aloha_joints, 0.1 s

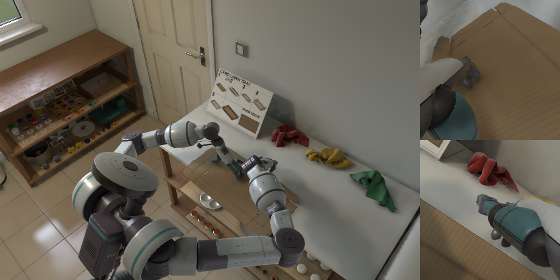R joints 117 43 -89 105 46 -69 68, 831 -117 826, 7 0 -100, 100 3 7, 0, tips 83 118 99, 33 100 130, 7 105 138. L joints 98 40 -62 96 94 -72 -41, 736 73 801, 0 0 -100, -3 100 0, 119, tips 23 40 133, 30 -160 130, 3 -155 133. Torso joints 307. Base. Camera -144 -809 2293, 47 53 -71, 71 -70 -6
[1.704, 0.704, -1.087, 1.681, 1.644, -1.257, -0.717, 1.00, 0.023, 0.040, 0.133, 0.030, -0.160, 0.130, 0.003, -0.155, 0.133, 2.041, 0.757, -1.545, 1.837, 0.803, -1.211, 1.189, 0.00, 0.083, 0.118, 0.099, 0.033, 0.100, 0.130, 0.007, 0.105, 0.138, 0.307, 0.000, 0.000, 0.000]

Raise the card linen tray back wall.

[1.709, 0.697, -1.109, 1.676, 1.629, -1.284, -0.714, 1.00, 0.022, 0.045, 0.130, 0.030, -0.160, 0.130, 0.008, -0.151, 0.136, 2.040, 0.756, -1.545, 1.834, 0.803, -1.210, 1.188, 0.00, 0.084, 0.117, 0.099, 0.033, 0.100, 0.130, 0.006, 0.105, 0.138, 0.306, 0.000, 0.000, 0.000]
